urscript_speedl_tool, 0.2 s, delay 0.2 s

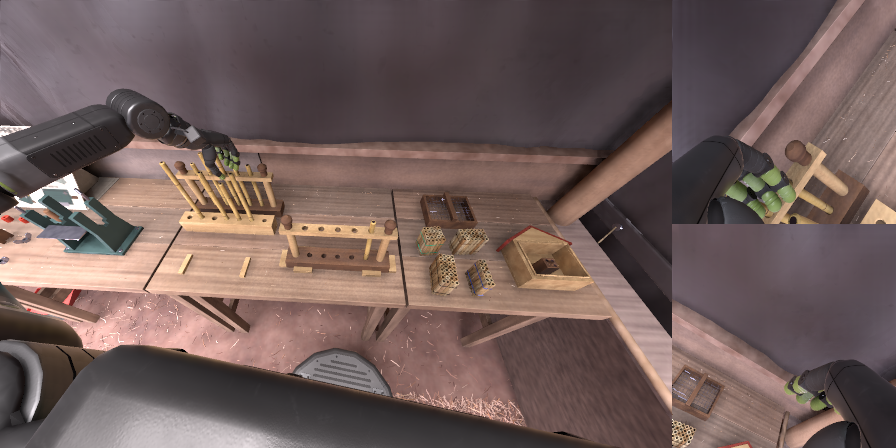R 461 40 270, 0 100 1, 17 -1 98, 96, tips 15 -12 123, 21 106 124, 4 106 125, -13 107 122, -28 104 102. L -296 394 493, 1 100 0, -44 0 -90, 31, tips 15 -24 124, 21 -69 126, 4 -70 126, -13 -71 122, -28 -73 109. Base. Head 10 52. Camera 671, 0 79 61, 100 0 0

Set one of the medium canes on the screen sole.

speedl(in_tool([-0.002, 0.001, 0.001, 0.00, 0.00, 0.00]), a=5) # right
rq_move(0) # right
set_thumb([0.000, 0.000, 0.000]) # right
set_index([0.000, 0.000, 0.000]) # right
set_middle([0.000, 0.000, 0.000]) # right
set_ring([0.000, 0.000, 0.000]) # right
set_little([0.000, 0.000, 0.000]) # right
speedl(in_tool([0.003, 0.000, 0.052, 0.00, 0.00, 0.00]), a=5) # left
rq_move(172) # left
set_thumb([0.000, 0.000, 0.000]) # left
set_index([0.000, 0.000, 0.000]) # left
set_middle([0.000, 0.000, 0.000]) # left
set_ring([0.000, 0.000, 0.000]) # left
set_little([0.000, 0.000, 0.000]) # left
set_base([0.000, 0.000, 0.00])
set_head([0.00, 0.00])
